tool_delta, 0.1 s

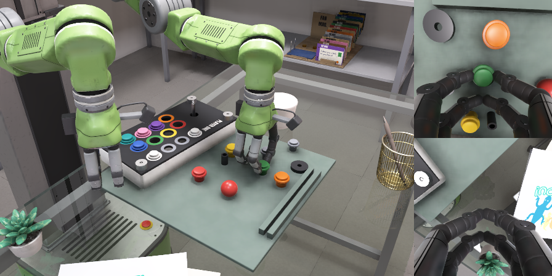R -184 438 541, -3 100 0, 24 1 -97, 0, tips 18 -4 147, 18 6 147, -18 6 146, -18 -4 146. L 93 518 694, 0 100 0, -57 0 -82, 23, tips 19 19 146, 18 -19 146, -18 -7 143, -18 7 143. Base. Camera 551, -1 55 84, 100 2 0

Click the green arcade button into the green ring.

R500500500500500500500t500510495i500486493m500488494r500512494 L500500495500500500486t500489496i500515495m500501500r500499500 B500500500
